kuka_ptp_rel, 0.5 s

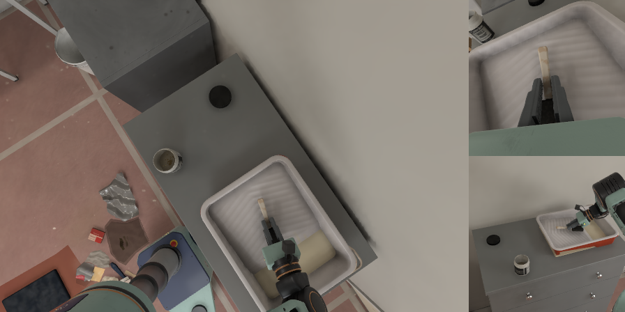R joints 85 69 -31 80 91 81 39, 61 -658 65, 79 -19 -59, -26 -96 -3, 14. Torso joints 329. Camera 216 -654 719, 6 -4 -100, -55 -83 0

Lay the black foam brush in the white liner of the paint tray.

PTP_REL {A1 0.55, A2 1.36, A3 0.54, A4 -0.92, A5 0.35, A6 -0.54, A7 -0.43}
GRIP(0.0)
